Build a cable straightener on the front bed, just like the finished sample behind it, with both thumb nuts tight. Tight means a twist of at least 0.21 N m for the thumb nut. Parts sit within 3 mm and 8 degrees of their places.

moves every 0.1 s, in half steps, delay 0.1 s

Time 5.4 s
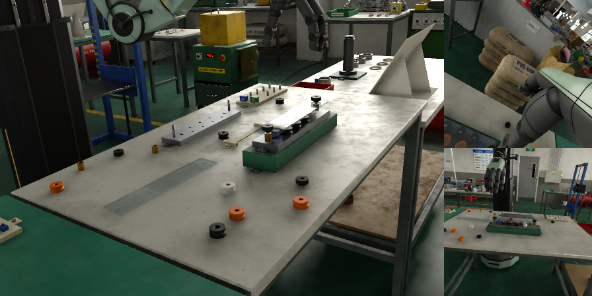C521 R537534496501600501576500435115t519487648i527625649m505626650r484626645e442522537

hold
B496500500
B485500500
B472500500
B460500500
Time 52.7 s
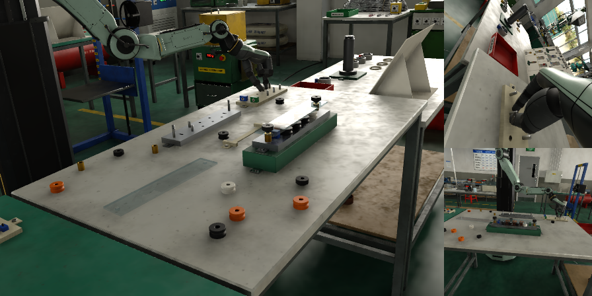C521 R531598654525594476587489549000t519543648i522566650m508552579r487550570e416544609

R500484500
R500482500
R500478498
R502472500
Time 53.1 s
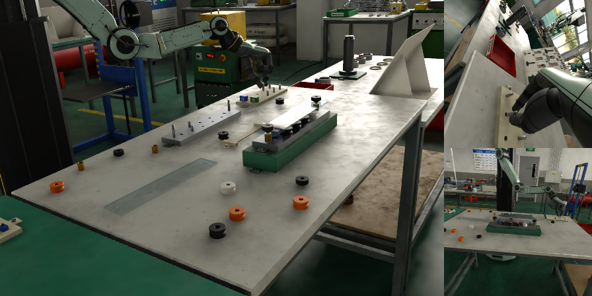C521 R531594654526594476587489549000t519543648i522566650m508553577r487550569e416544609

R502470500
R500476500
R498482500
hold
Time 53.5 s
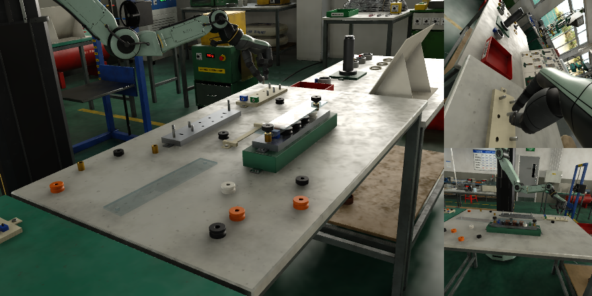C521 R532588654526594476587489549000t519543648i522566650m508553577r487550569e417544609

hold
hold
hold
R492490485
R482482468
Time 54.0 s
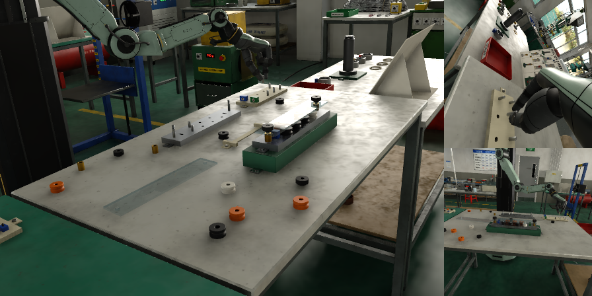C521 R531588654525594476587489549000t519543648i522566650m508553577r487550569e417544609

R472476451t501508498r500501499
R467472439t501509498i501491497
R464478432t501511497i502489496m500501499
R462488428t502512496i502488495
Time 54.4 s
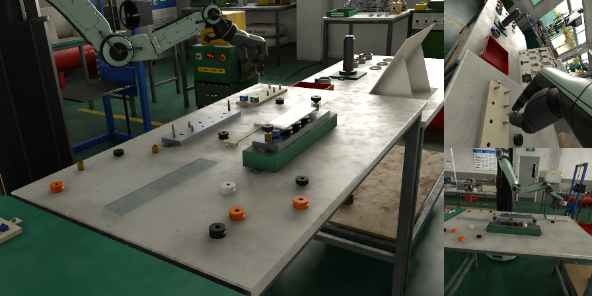C521 R526582644526594476587488549000t519543648i522566650m508553577r487551568e411550603

R457494420t502514496i502486495
R452496417t502515495i502485495
R452498415r500500499
R454500413i503485494
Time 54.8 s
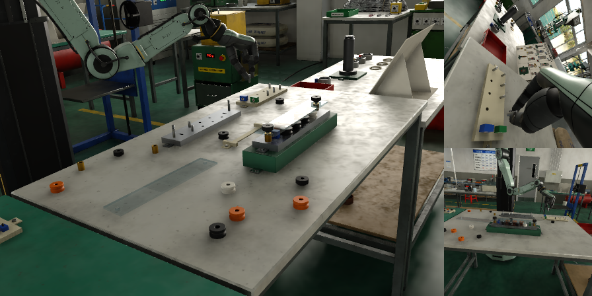C521 R516580627526594477586488549000t519544648i522565650m508554576r487551568e400556594

R454502413
R454504413
R454504413
R454502415
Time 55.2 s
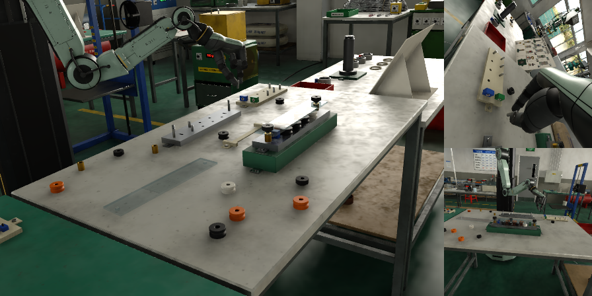C521 R506580608526594477586488549000t518544648i523565650m508554576r487551567e389561586

R454502417
R452502419t505515495
R452502417
R452502417
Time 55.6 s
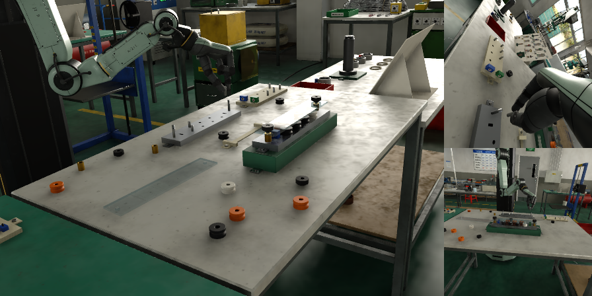C521 R495580589526594477586488549000t518544648i523565650m508554576r487551567e377564581

R452502419496502502500
R455504421
R462516432
R471528443
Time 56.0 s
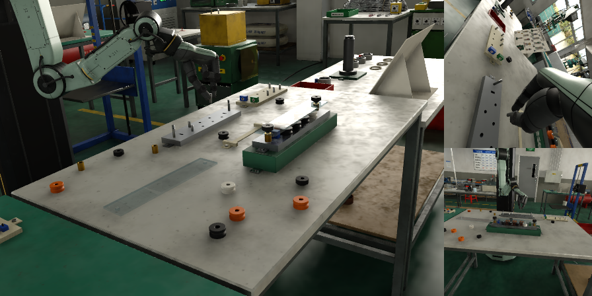C521 R485581571526594476587489549000t518544648i523565650m508554576r487551567e368565579

R479534456t505512496i501488496
R484534470t505508498i500493498
R492530483500500500500t504506498i500494498
R497526494
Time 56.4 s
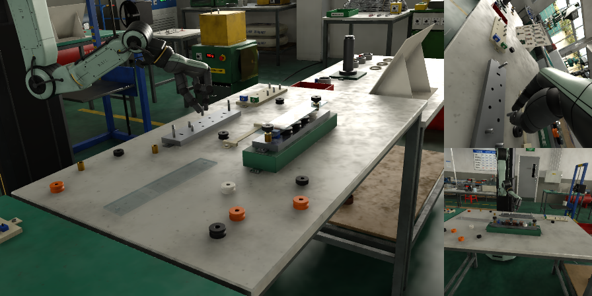C521 R479588561525594475587489548000t519544648i522566650m508554576r487551567e363565580

R500520500r500500501
R500514500t501507498
R500508500
hold
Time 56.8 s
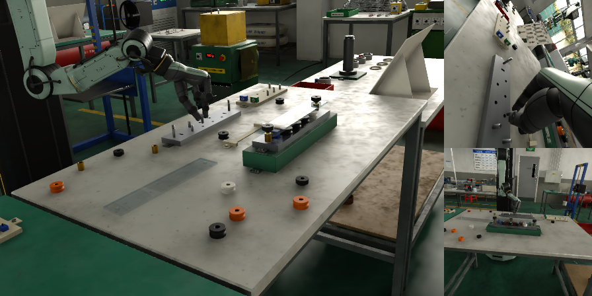C521 R479592560525594476587489549000t521544648i522566650m508554576r487551568e362565580

hold
hold
R502500498
R502504498
R500504498t500507499m500499501
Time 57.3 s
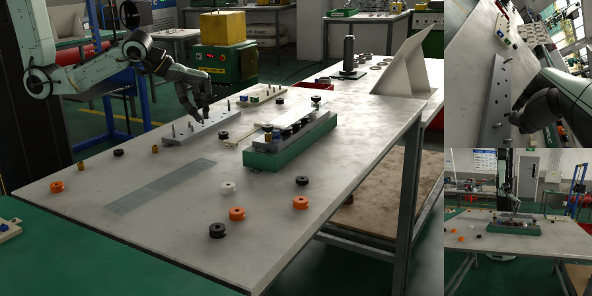C521 R479593560525594476587489549000t521544648i522566650m508554576r487551568e362565580

R498504498
hold
R500500498
hold
R500500500
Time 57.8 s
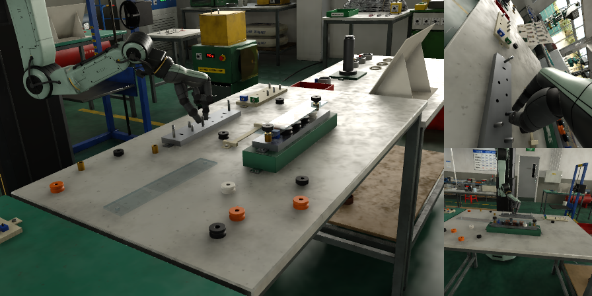C521 R479593560525594476587489549000t520544649i522566650m508553577r487551568e362565580

hold
R500502500
R500504500t499507498
R500504500
R500504500
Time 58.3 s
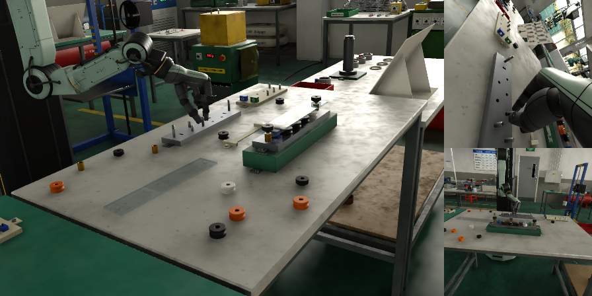C521 R479594560525594476587489549000t520544649i522566650m508553577r487551568e362565580

R500504500
R500504498
R500506498t501508497i501491497
Rt501509496i502489496m500501499
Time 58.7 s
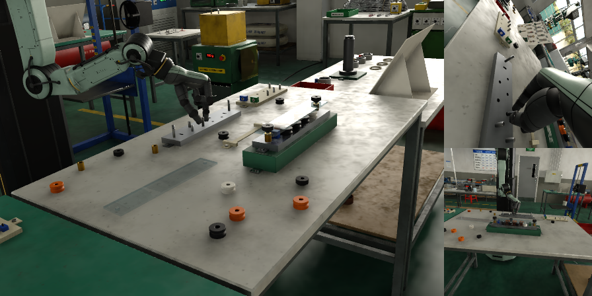C521 R479594560525594476587489549000t519544649i522566651m508553577r487551568e361565580

R500506500t501510496i502488495
Rt502512496i503486495r500500499
Rt502514496i503486495
Ri502485495
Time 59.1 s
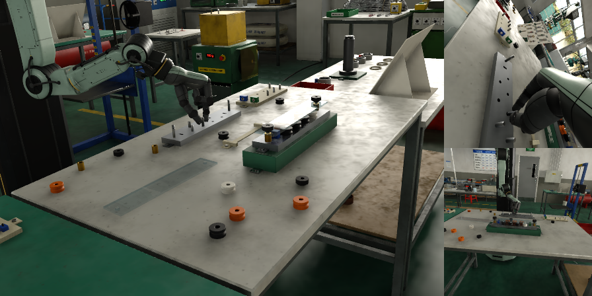C521 R479595560525594476587489549000t519544648i522566650m508554576r487551568e361565580

hold
R500502500i502484494
R498500500
hold
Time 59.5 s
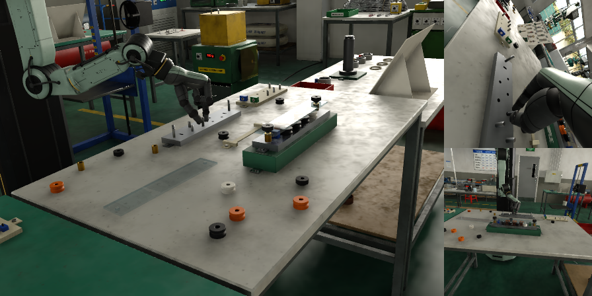C521 R479595560525594476587489549000t519545648i522566650m508554576r487551567e361565580

R498500500
Rt502510497i502489496
R498500500t501506499i501493498
hold
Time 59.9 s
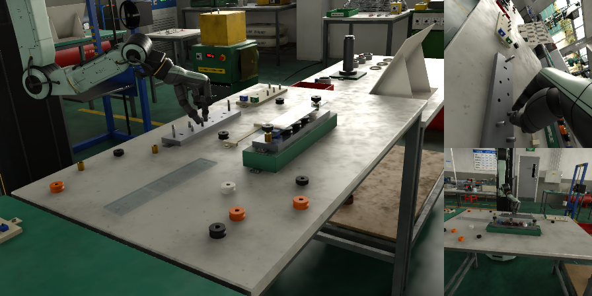C521 R479595560525594476587489549000t519544648i522565650m508554576r487551567e361565580

R498500500r500500501
Rt501507498
hold
hold
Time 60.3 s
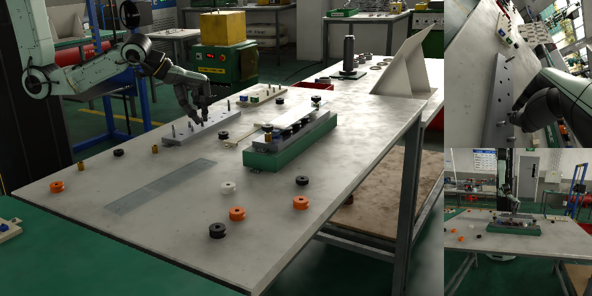C521 R478594560525594476587489549000t519544649i522566651m508554576r487551568e361565581

R502502500498500504500
R504502500499500508500
R504500500501500510500
R504500500501500510500
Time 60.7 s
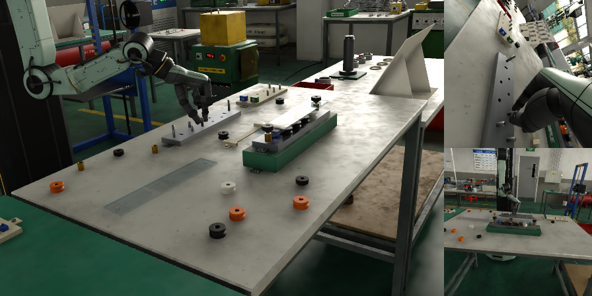C521 R479595560523594475587492549000t519544649i522566651m508554576r487551568e362565580

R504500500499500510500
R504502500499500510500
hold
R500504500
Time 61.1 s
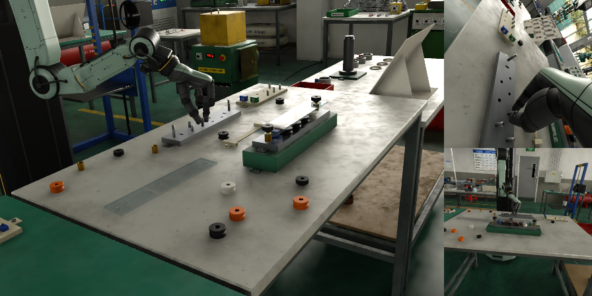C521 R479595560515596475587499549000t519544649i522566651m508554576r487551568e367565578

hold
R498502500
hold
hold
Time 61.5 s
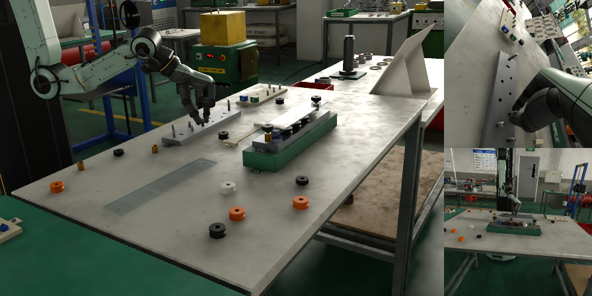C521 R479595560515596475587499549000t519544649i522566651m508554576r487551568e368565578

hold
R500502498
R500506498
R500506500
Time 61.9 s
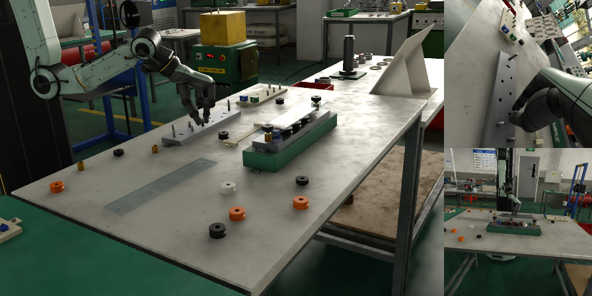C521 R479596560515596475587499549000t519544649i522566651m508554576r487551568e368565578

R500504500
R500504500
R500504500
Rm500499501
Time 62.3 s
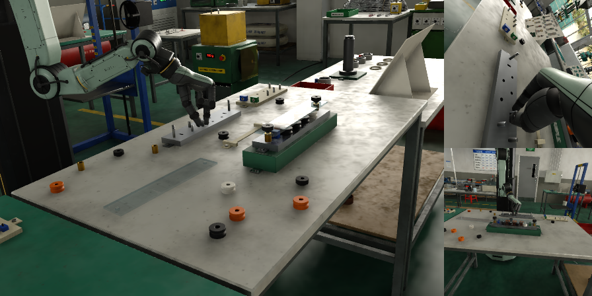C521 R479597560515596475587499549000t519544649i522566651m508554576r487551568e367565579

R500504498t501509497i502490496m500499500
Rt501510497i502488496
Rt501512496i502487495m500500499
Rt501509497i502490497
R500502500t500503499i500497499
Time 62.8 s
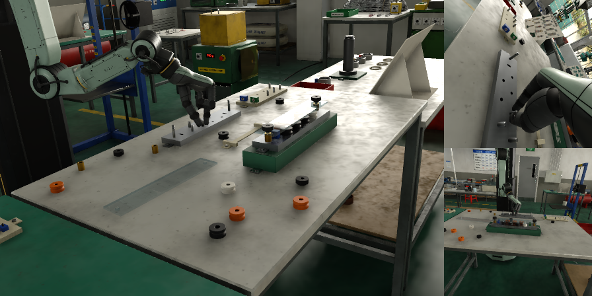C521 R479597560515596475587499549000t519544649i522566650m508554576r487551568e367565579

Rt500499500i500501500m500500501
R500500500
Rt500499500i500502500
R500498500
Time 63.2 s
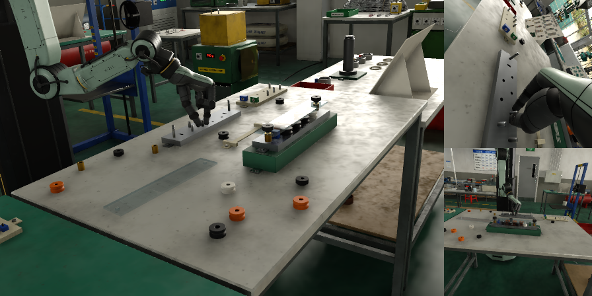C521 R479597560515596475587499549000t519542649i522567651m508554577r487551568e367565578

Rt500497500i499504500
R500494500t500494500i499508500m500500502r500499503
R500490500t501492500i499510500m500501505r500499506
R500480498t500495500i499507500m500499508r500499506
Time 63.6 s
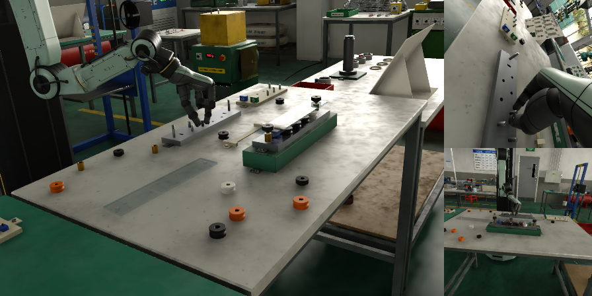C521 R479596560515596475587499549004t519539649i521571650m508554577r487551569e367565578

R502470502t500498500m500499504r500499506
R510464521501500492500m500498506r500499505
R521462542502500486500r500499505
R527470557500500486500m499499504r500499503
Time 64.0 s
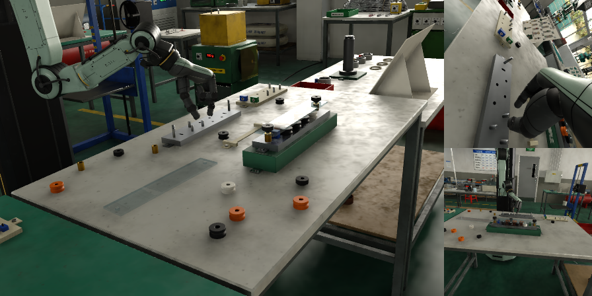C521 R481590562517595475587496548011t519534649i520578650m509552584r487549577e368565578

R534482567501500488500m499500503
R541494574m500501502
R543500580m500501501
R546500581
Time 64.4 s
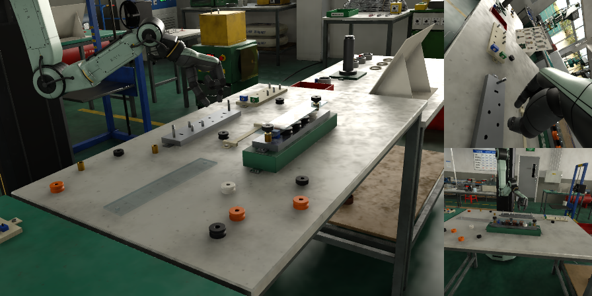C521 R488585576525594476587489548011t519535649i520578650m508552589r487548580e370564579

R544498582
R546496581
R545496579
R547498577
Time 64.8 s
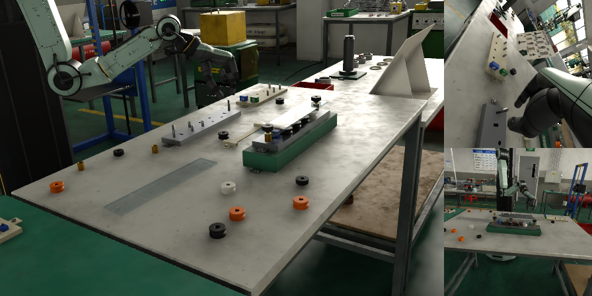C521 R499585594525594476587490548011t519535649i520578650m508552589r487548580e380563582

R547498577
R545498579
R543498580
R541500580
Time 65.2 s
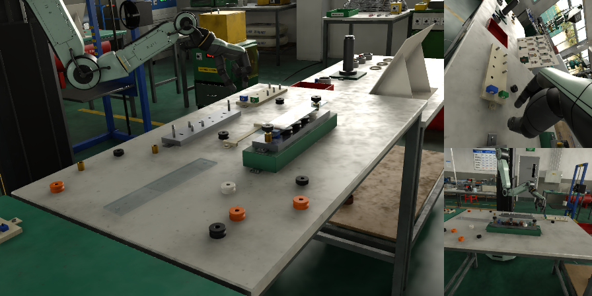C521 R509585612525594476587490548011t519535649i520578650m508552589r487548580e391560587

R542500582
R546500581
R548498581
R545498579
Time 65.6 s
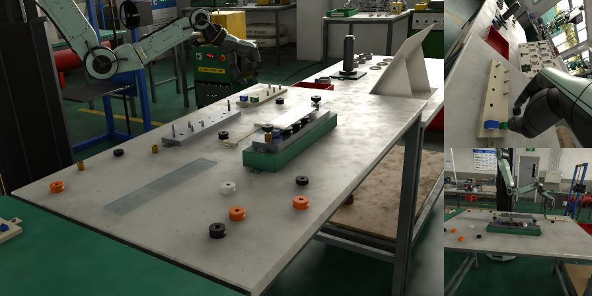C521 R519585631525594476587490548011t519535649i520578650m508552589r487548580e403555596

R543498578
R545498579
R545500577
R538512568
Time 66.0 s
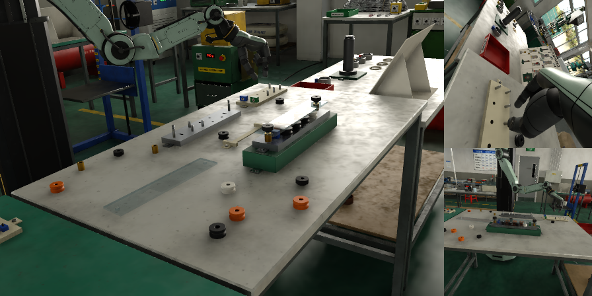C521 R529585649525594476587490548011t519535649i520578650m508552589r487548580e414546606

R530526555
R524532537
R517532526
R510526513
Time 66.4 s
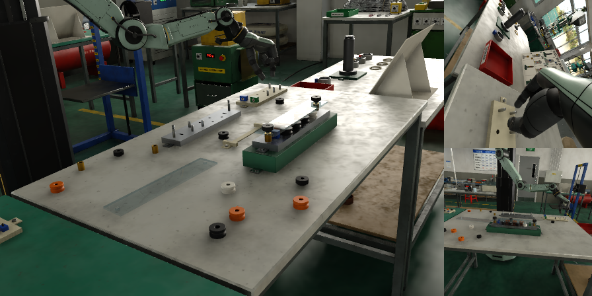C521 R536589662525594475587490548011t519535649i520578650m508552589r487548580e423537614

R504518502
R500508496
hold
R500500498
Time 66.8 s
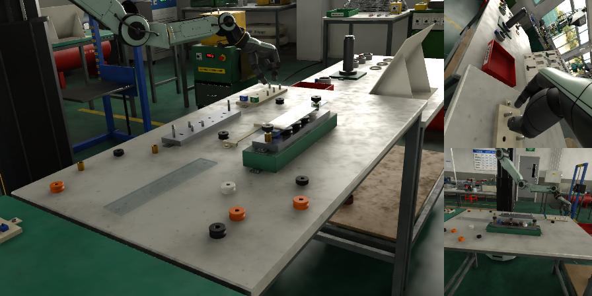C521 R538593664525594476587489548011t519535649i520578650m508552589r487548580e424536616

hold
R502502500
R502508500
R502514500
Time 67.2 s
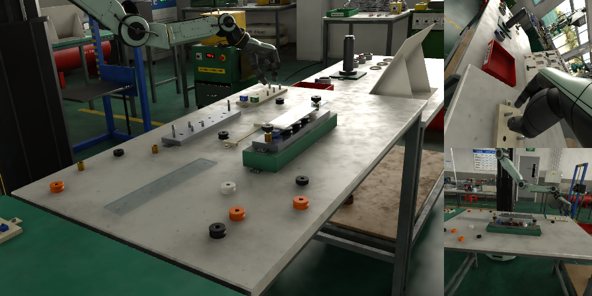C521 R538594663525594476587489548011t519535649i520578650m508552589r487548580e424536616

R502518500
R502518500
hold
hold
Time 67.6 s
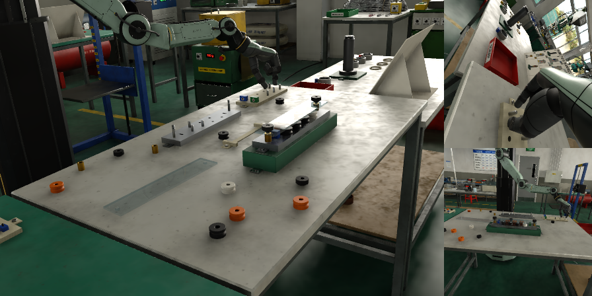C521 R538598663525594476587489548011t519535649i520578650m508552589r487548580e425535616

hold
Rt500502500i500497500
Rt501505500i501494500
Ri501494500
Rt500505500i501494500
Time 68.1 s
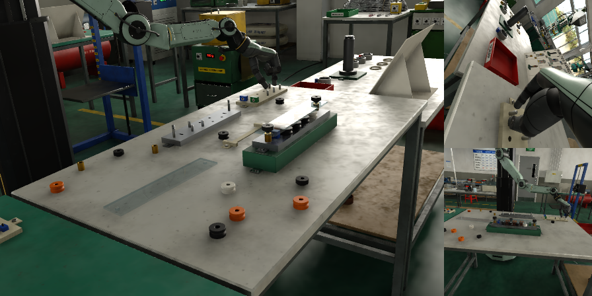C521 R538598663525594476587489548006t519538649i521574651m508552589r487548580e425535616

Rt500504500i501494500
Rt500504500i501494500
Rt500505500i500494500
Rt500505500i500494500
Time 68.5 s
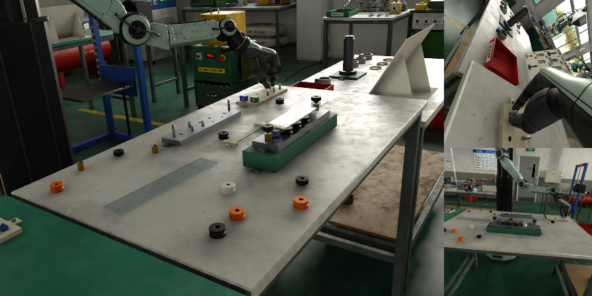C521 R538598663525594476587489548000t520542649i522567651m508552589r487548580e425535616

Rt500503499i500495498
Rt501509497i502489496m500500497r500500497
Rt502515494i503486494m500500496r500500496
Rt502518493i502488494
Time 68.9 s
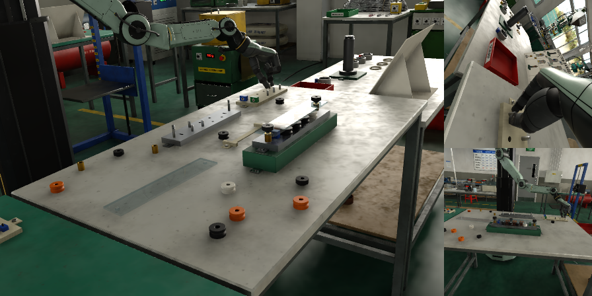C521 R538597664525594476587489549000t519541649i522563650m508552588r487548578e425535616

Rm500500496r500500497
Rt503517494m500500496r500500497
Rt503514496i503486494m500500496r500500497
R500500500t503513496i503485494m500500496r500500497
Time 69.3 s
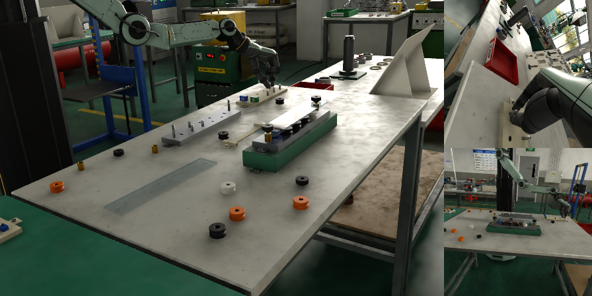C521 R538598663525594476587489548000t519545648i522566650m508553582r487549574e425535616

Rm500500496r500501497
hold
R500496500m500501497r500501497
R500490500
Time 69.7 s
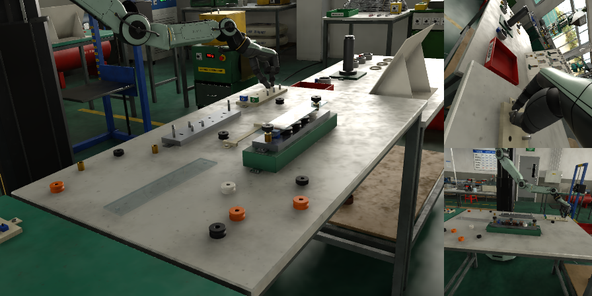C521 R538598663525594476587489548000t519545648i523565650m508553578r487549570e425535616

R500488500
R500486500m500501499r500502499
R500482498
R500478498
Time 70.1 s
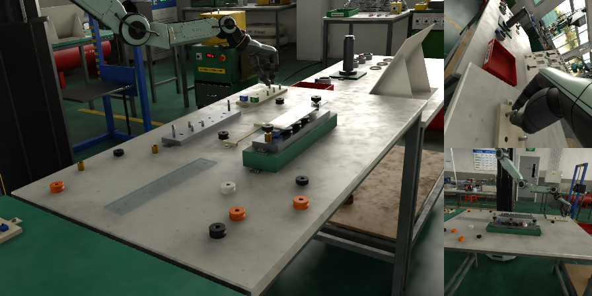C521 R538595663525594476587489549000t519545648i523565650m508554576r487551568e425535616

R500474500
R500472500
R500474502
R500482500
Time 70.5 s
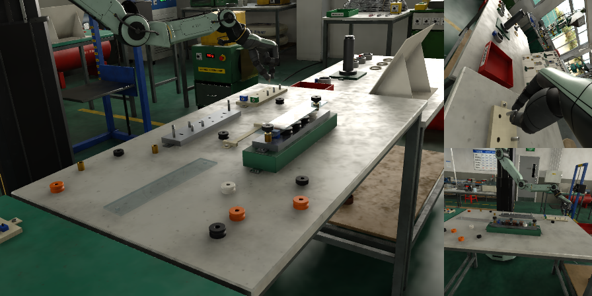C521 R538589663525594476587489548000t519545648i523565650m508554576r487552568e424535615

hold
R500498500
hold
hold
R490492485t504513496r499500499
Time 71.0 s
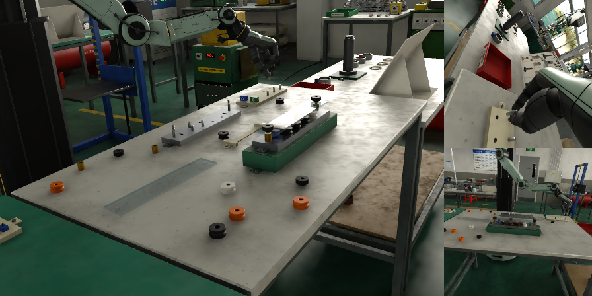C521 R538588663525594476587489548000t519545648i523565650m508554576r487552568e425535616

R480484470
R471478455
R463474444
R458478436
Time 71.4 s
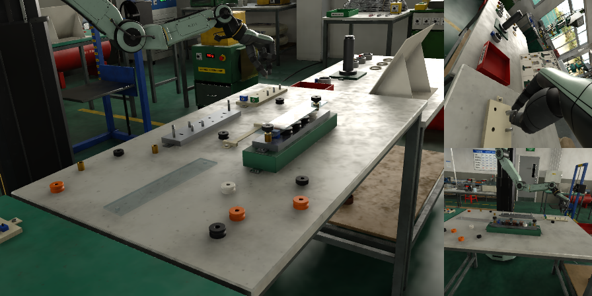C521 R534584658526594476587489549000t520544648i523565650m508554576r486552567e420541611

R456486431
R453496425
R451502423
R449502423
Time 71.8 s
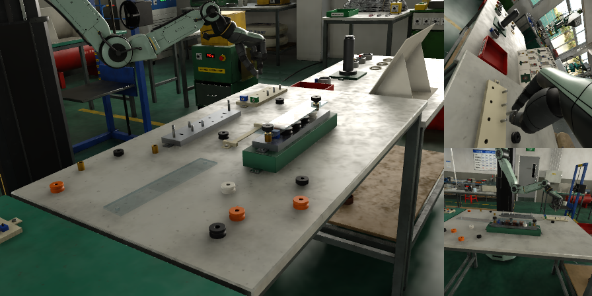C521 R525581643526594477587488549000t520544648i523565650m508554576r486552567e409550602

R447502422
R449500421
R451500421
R451500421500500500500
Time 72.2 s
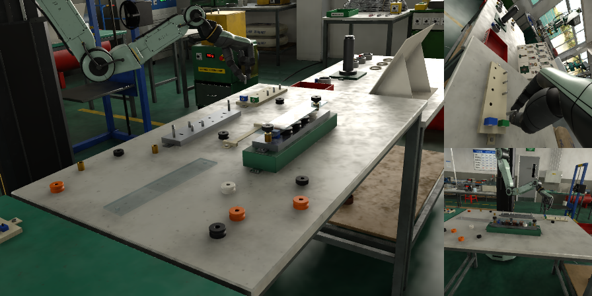C521 R513581625526594477587488549000t520544648i523565650m508554576r486552567e397558593

R453502423
R453502423
R451500421
R449500421
